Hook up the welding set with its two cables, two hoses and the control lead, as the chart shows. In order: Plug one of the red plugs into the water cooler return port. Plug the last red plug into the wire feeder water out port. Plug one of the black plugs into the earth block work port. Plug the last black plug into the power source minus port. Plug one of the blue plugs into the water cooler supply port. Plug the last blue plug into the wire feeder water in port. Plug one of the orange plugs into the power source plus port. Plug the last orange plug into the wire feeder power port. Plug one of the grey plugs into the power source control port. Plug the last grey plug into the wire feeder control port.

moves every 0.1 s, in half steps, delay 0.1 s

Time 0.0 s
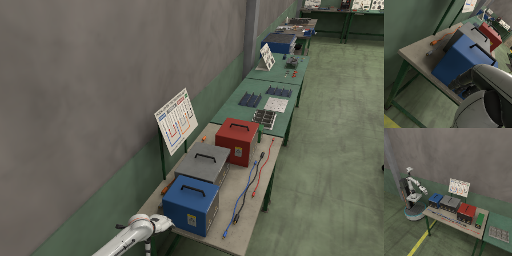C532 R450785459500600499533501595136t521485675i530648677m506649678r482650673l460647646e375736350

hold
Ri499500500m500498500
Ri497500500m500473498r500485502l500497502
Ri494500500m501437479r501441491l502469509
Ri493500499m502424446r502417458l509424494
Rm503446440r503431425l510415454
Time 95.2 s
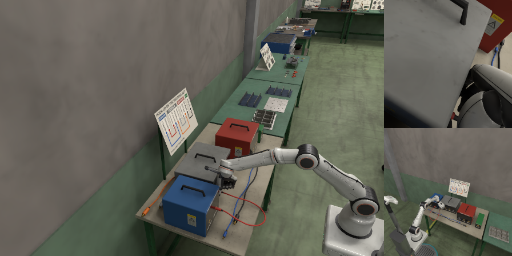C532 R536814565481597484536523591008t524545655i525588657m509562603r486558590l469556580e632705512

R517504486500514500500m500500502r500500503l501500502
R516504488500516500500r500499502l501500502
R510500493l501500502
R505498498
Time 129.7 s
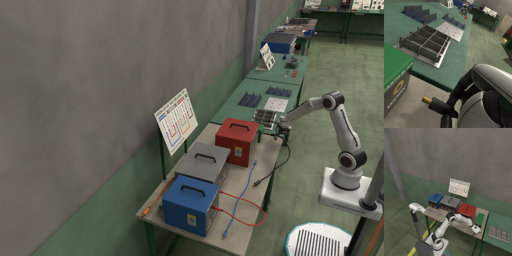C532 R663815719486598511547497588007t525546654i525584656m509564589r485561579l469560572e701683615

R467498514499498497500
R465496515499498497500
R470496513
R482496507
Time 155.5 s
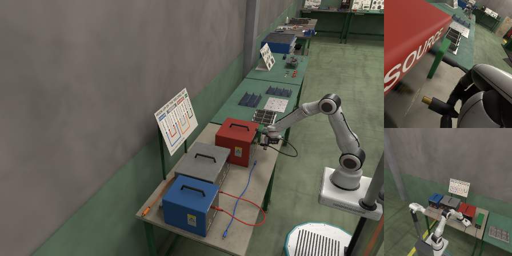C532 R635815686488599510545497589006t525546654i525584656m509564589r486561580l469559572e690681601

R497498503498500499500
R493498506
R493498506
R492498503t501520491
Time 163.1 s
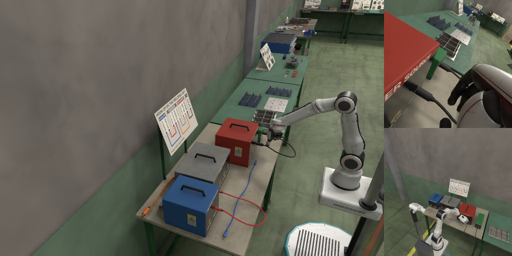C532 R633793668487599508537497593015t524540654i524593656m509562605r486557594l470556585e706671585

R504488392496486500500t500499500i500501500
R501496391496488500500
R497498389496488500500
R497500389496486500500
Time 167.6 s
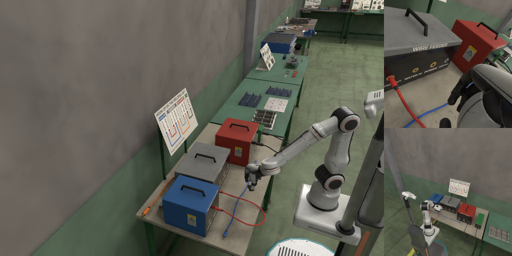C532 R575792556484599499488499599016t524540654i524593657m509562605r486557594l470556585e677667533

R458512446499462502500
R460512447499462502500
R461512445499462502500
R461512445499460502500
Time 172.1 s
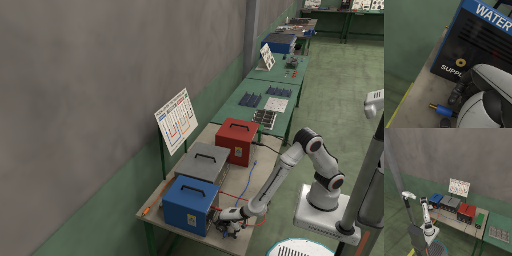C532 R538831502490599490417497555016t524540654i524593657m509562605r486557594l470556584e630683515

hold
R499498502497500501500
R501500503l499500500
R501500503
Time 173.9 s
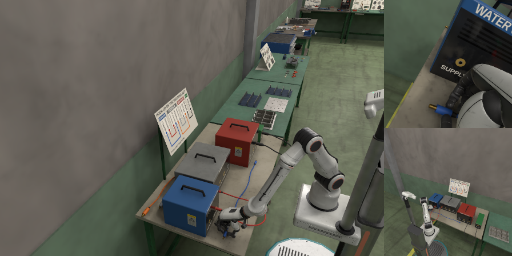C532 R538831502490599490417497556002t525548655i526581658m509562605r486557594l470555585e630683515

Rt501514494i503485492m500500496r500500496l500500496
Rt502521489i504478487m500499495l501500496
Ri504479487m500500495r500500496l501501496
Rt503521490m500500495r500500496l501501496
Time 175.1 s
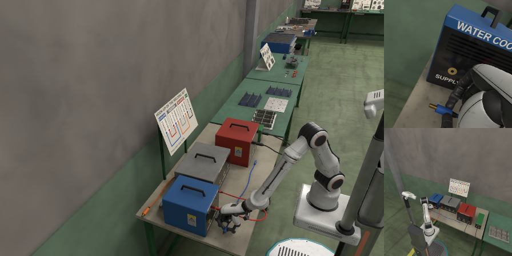C532 R538821503484597481417498556000t524550654i526579657m509563590r486558581l469558573e637678519

R504480502
Rm500500499r500502499
hold
R502500501
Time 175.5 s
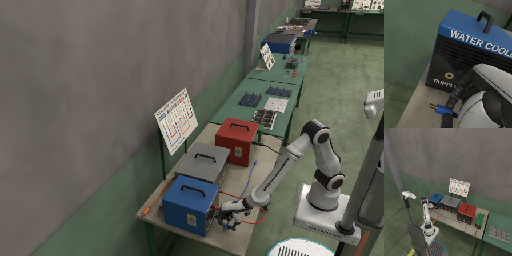C532 R538818503483596478417498556000t524550654i526579657m509564589r486560580l469559572e640676521

hold
R502498495499498502500
R501498483499496502500
R499496467500494500500
R500494452500492500500
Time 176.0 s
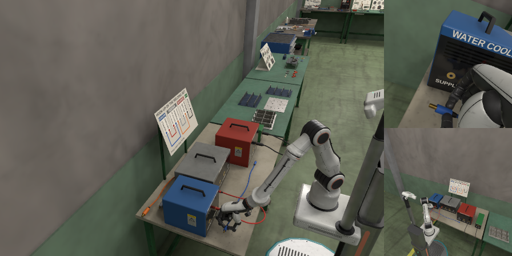C532 R538818501483596478416497555000t524550654i526579657m509564589r486561580l469559572e640676520

R499494434497488501500
R500494421497486501500
R499492414497486501500
R500492412497486501500
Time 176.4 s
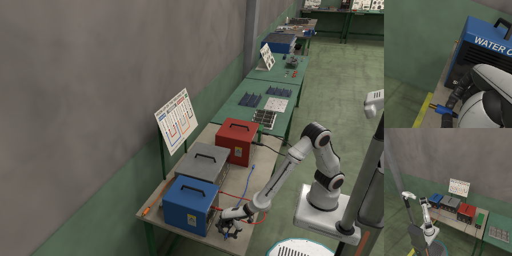C532 R537818487484596476412498548000t524550654i526579657m509564589r486561580l469559572e639677516

R497490413497502503500
R500488412497520503500
R503490409495530502500
R504490412495534502500
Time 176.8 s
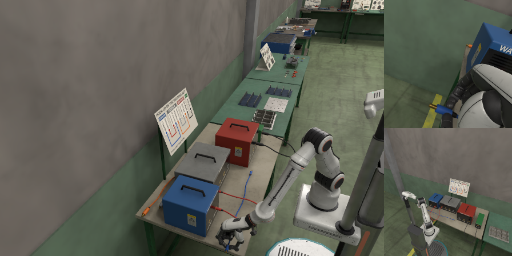C532 R536816468482595475413497550000t524550654i526579657m509564589r486561580l469559572e638680508

R512486440497534501500
R523482473497536501500
R524484504497536501500
R519488522498536499500
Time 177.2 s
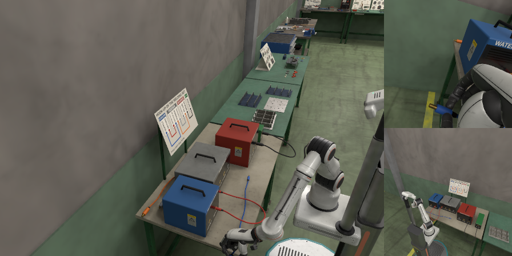C532 R538813455474594478430497571000t524550654i526579657m509564589r486561580l469559572e639684498

R516492529499536497500
R515492531500536500500
R514494533500536500500
R511494534500538500500
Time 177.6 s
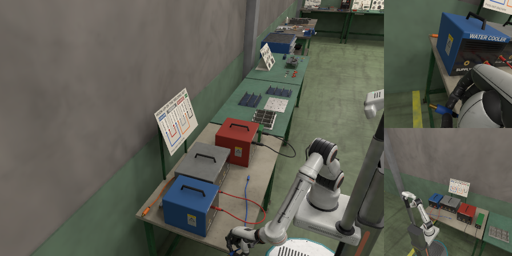C532 R542811460469594485451498587000t524550654i526579657m509564589r486561580l469559572e640685496

R511494534500538500500
R511494534500538500500
R509492535500536500500
R507492538500538500500
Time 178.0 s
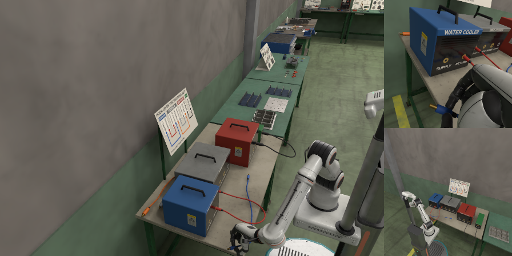C532 R545810466466594494478498597000t524550654i526579657m509564589r486561580l469559572e638687494

R507494543501538498500
R506496544501536498500
R504494545501536498500
R503494547501538498500
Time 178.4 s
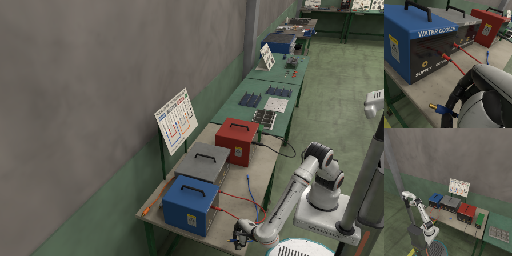C532 R546809475465594503506499600000t524550654i526579657m509564589r486561580l469559572e635689494

R503496547501538498500
R504498545500538500500
R501500547500536500500
R499502546499536497500
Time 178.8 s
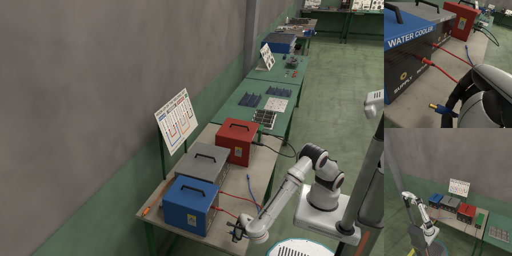C532 R547808485468594513533499594000t525550654i526579657m509564589r486561580l469559572e630691495

R496508542496528489500
R495516540490516483500
R493520530489506480500
R494520519490500483500
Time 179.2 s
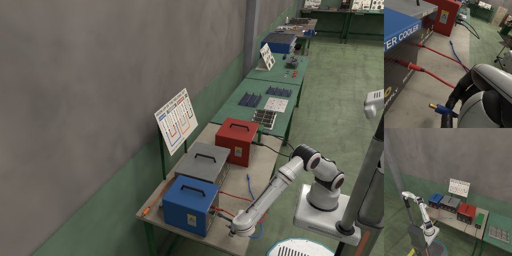C532 R547811494478596515552499585000t525550654i526579657m509564589r486561580l469559572e623695499

R496514509492498488500
R498506504496500494500
R501502503499500497500
R502500501
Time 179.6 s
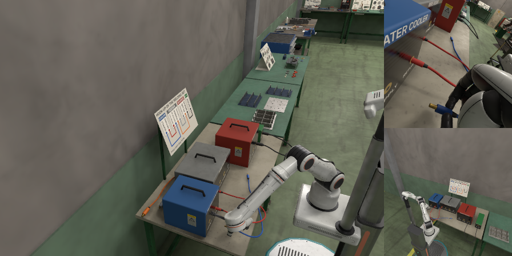C532 R546814496488599510552498585000t525550654i526579657m509564589r486561580l469559572e619698501

hold
hold
R496496505
R488496508
R476496514
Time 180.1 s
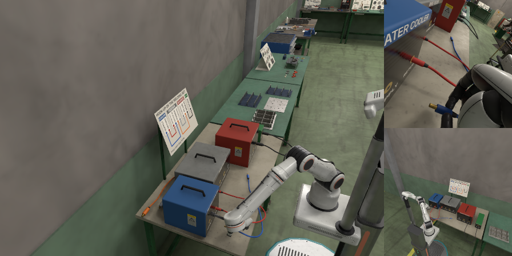C532 R546814497488599510552498585000t525550654i526579657m509564589r486561580l469559572e619698501

R467494514
R467494516
R472496514500500500500
R483496510
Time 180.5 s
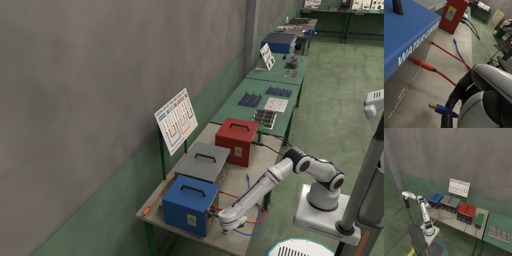C532 R539814499489599510552498585000t525550654i526579657m509564589r486561580l469559572e615701502

R491496505
hold
hold
hold
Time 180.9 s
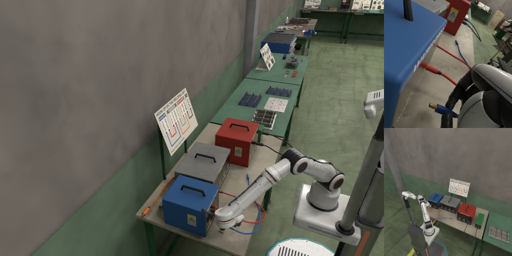C532 R536813501489599510552497585000t525550654i526579657m509564589r486561580l469559572e614703502

R494498504
R485500509500498500500
R474500515
R468500517
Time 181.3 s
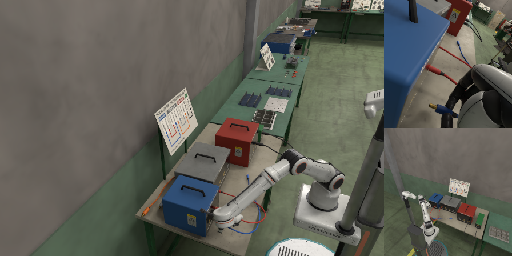C532 R534814502489599510551497586000t525550654i526579657m509564589r486561580l469559572e613704502

R476498514
R490498507
hold
R502498501
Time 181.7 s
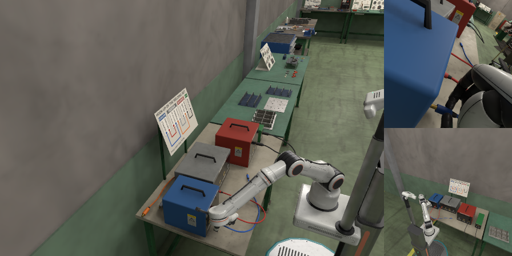C532 R529814504489599510551497586000t525550654i526579657m509564589r486561580l469559572e610707503

hold
hold
R502496501498500499500
R498496504
R494496504
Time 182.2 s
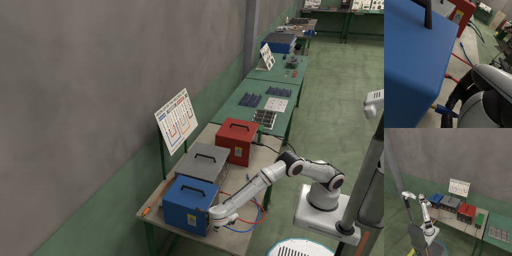C532 R529814504489599509551498586000t525550654i526579657m509564589r486561580l469559572e610707503

R491498505
R493498506
R492498507
R491496505
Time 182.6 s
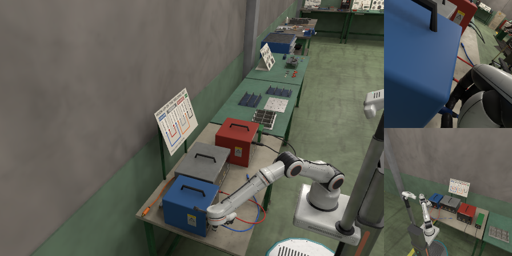C532 R527814505490599509551498586000t525550654i526579657m509564589r486561580l469559572e609709504

R491498505
R493496506
R496496505
hold
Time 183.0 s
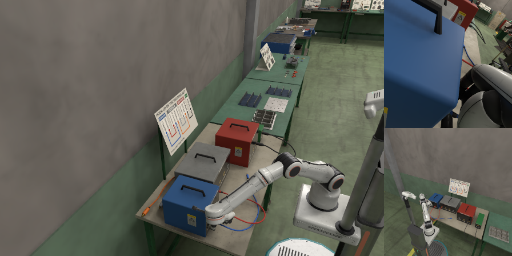C532 R525814506490599509551498586000t524550654i526579657m509564589r486561580l469559572e608710504

hold
hold
R495498502500494500500
R489498504500490500500
R489496506500492500500
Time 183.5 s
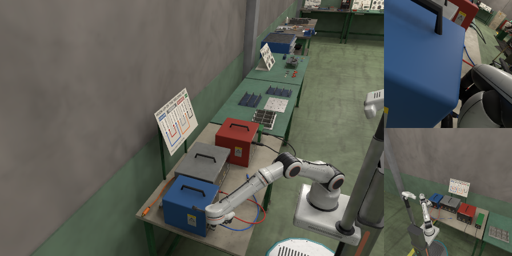C532 R525814506489599509550498586000t525550654i526579657m509564589r486561580l469559572e608710504

R489496506
R487496505
R486496507
R483496508
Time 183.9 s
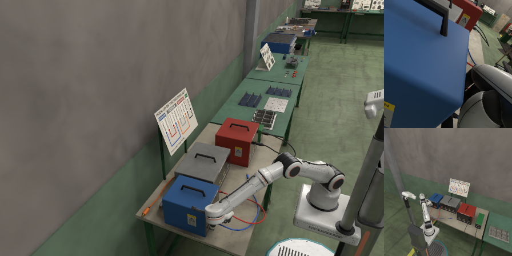C532 R523814506489599509548498588000t524550654i526580657m509564589r486561580l469559572e608710504

R481496509
R480498511
R483498510
R483496508
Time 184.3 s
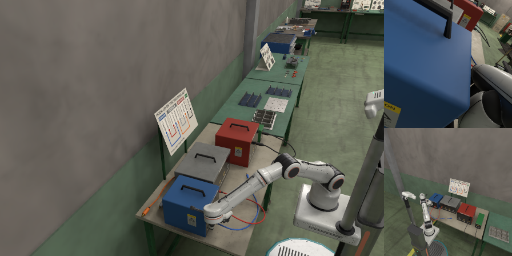C532 R522814507490599509548497588000t522551654i526580657m509564589r486561580l469559572e607712504

hold
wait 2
R489496506
R493496506
R494498504
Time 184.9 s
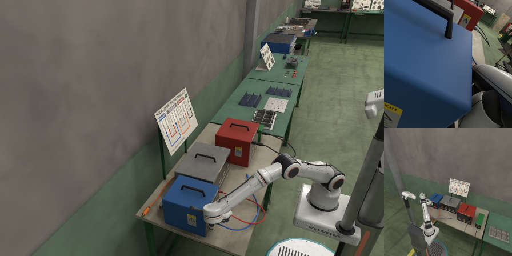C532 R521814507489599509548498588000t521551654i526580657m509564589r486561580l469559572e606712504

R494498504
R495496502
hold
R497498503
hold
R497496501
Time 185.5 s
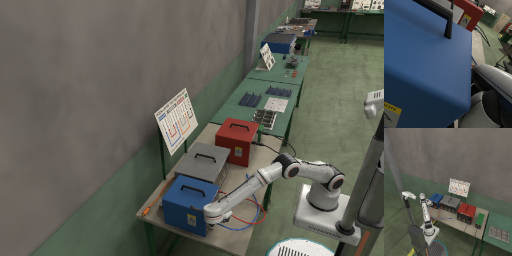C532 R522814507489599509548498588000t522551654i526579657m509564589r486561580l469559572e607711504

R499496502
hold
R500498500
hold
R502496501
R503496499
hold
R504498500
R505498498
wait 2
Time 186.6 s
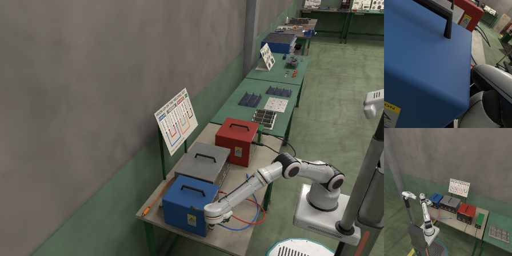C532 R522814507489599508547498588000t522550654i526580657m509564589r486561580l469559572e607711504

Rt502511495i502489494
Rt499500500i500499500
Rt500499500i500501500
Rt500499500i500501500
Rt501498499i500501499
Rt500497499i500502499
Rt501492500i499509499m500499506r500500504l501498504
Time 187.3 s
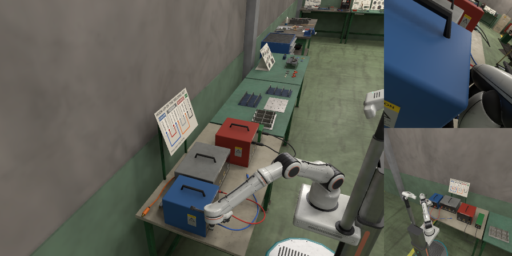C532 R522814507489599508547498588004t522548654i526582657m509564589r486561580l469559572e607711504

Rt501495501i499510499m500499508r500499506l500498505
Rt501498501i499506500m500499508r500495507l501497505
Rt501501500i500501500m499500509r500498507l501499506
Rt501501500i500499500m499500508r499501505l500500505
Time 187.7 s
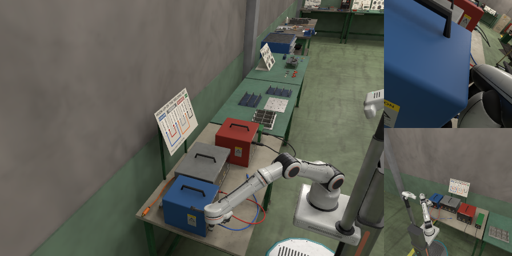C532 R522814507489599508547498588013t523542654i524592656m509562598r486557587l469556578e607711504

Ri500499500r500501505l500500504
Rm500500503r500500503l500500503
hold
Ri500499500r500499502l501500502
Rr500499501
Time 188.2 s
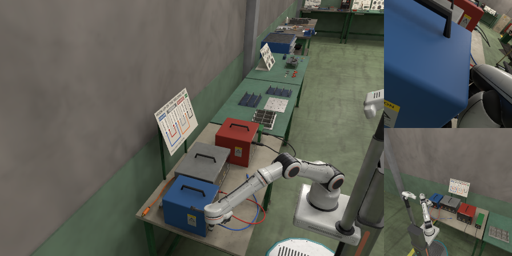C532 R522814507489599508547498588012t524543654i525591657m509562605r486557594l470556584e607711504

hold
R503498503
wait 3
R507488499t500497500i500502500
R510478498
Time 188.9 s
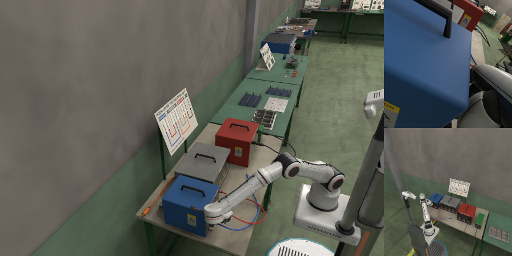C532 R522814507489599508547498588012t524543654i525591657m509562605r486557594l470556585e607711504

R515462500
R522452505
R534442522500506500500
R547446541500514500500
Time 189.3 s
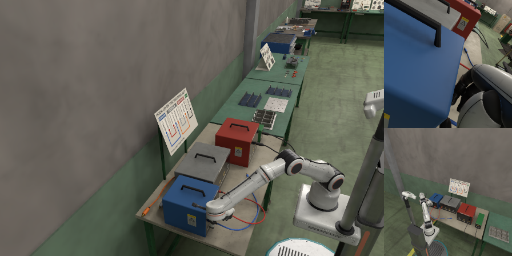C532 R525807507489599508547498588016t524540654i525593657m509562605r486557594l470556585e611705505

R552462565500524500500
R555480582501532498500
R555494588501536498500
R554498590501536498500
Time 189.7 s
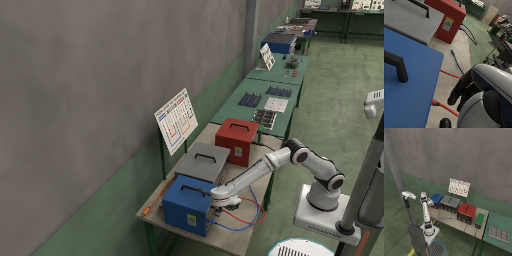C532 R535799519490599510560499580016t524540654i525593657m509562605r486557594l470556585e617695513

R553498592502536496500
R555498592502536496500
R556500591501536498500
R555500592501538498500
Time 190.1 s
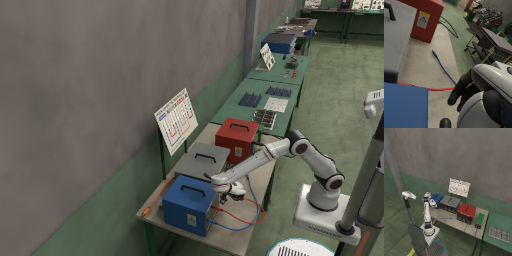C532 R547798539493599512579498561016t524540654i525593657m509562605r486557594l470556585e620689522

R553500592501536498500
R551502591501536498500
R553506592501536498500
R553506592501534498500
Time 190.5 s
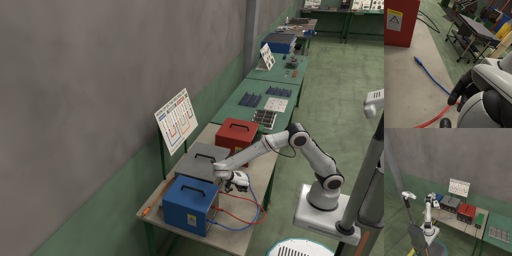C532 R558799558496599513592499538016t524540654i525593657m509562605r486557594l470556585e623686532

R554508590501534498500
R554508590501536498500
R552510589501536498500
R553510592501534498500
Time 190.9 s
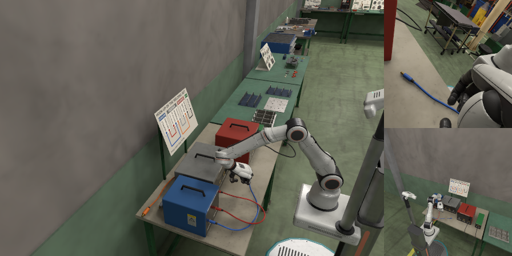C532 R570801578500599513599498512016t524540654i525593657m509562605r486557594l470556585e625685543

R554510590503534499500
R552512589502534501500
R550524584500534500500
R545540577501530498500
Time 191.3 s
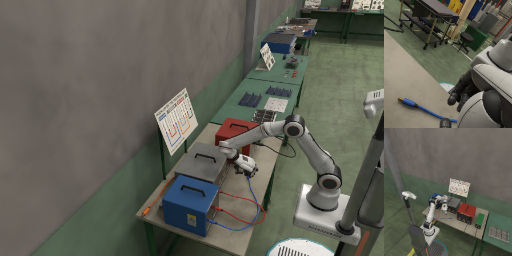C532 R581803597504599513599498486016t524540654i525593657m509562605r486557594l470556585e627687554

R533556554503518499500
R521564531
R511558514
R505546504
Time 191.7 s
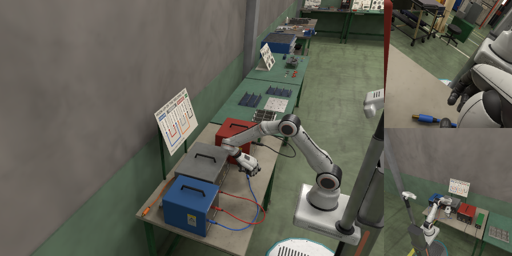C532 R589815610507599512596497471016t524540654i525593657m509562605r486557594l470556585e624693564

R501528498
R501514498
hold
R503500499
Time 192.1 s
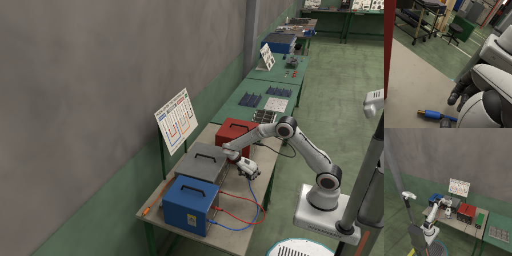C532 R589822610507599513596497472016t524540654i525593657m509562605r486557594l470556585e621696565

hold
hold
R500498500
hold
R501498503500498500500
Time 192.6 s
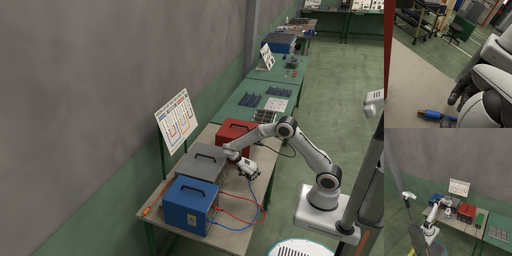C532 R589823610506599513596498472016t524540654i525593657m509562605r486557594l470556585e621696565

R504500506500496500500
R505502509500494500500
R506502511500494500500
R504502511500494500500
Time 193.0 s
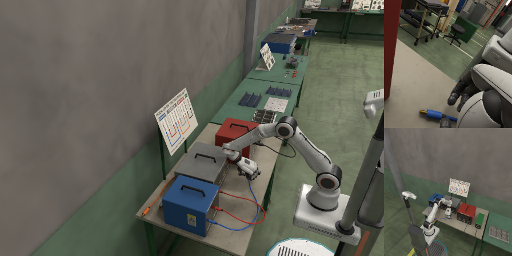C532 R589823611506599513597497474016t524540654i525593657m509562605r486557594l470556585e621696566

R505504509
R504506506500496500500
R502508505
R502510501
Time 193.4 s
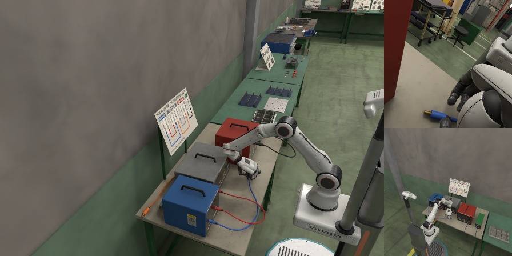C532 R590824613506599513597497478016t524540654i525593657m509562605r486557594l470556585e621696566

R502510501
R503510499
R503510499
R501510498
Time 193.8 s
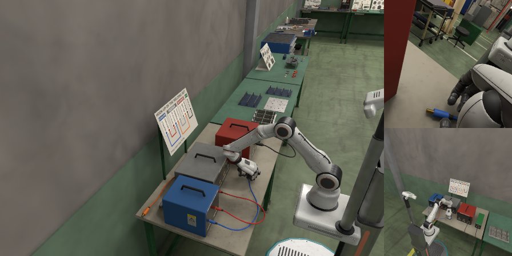C532 R590827614506599513598497478016t524540654i525593657m509562605r486557594l470556585e620698567

R500510500
R502510501
R503510499
R503510499
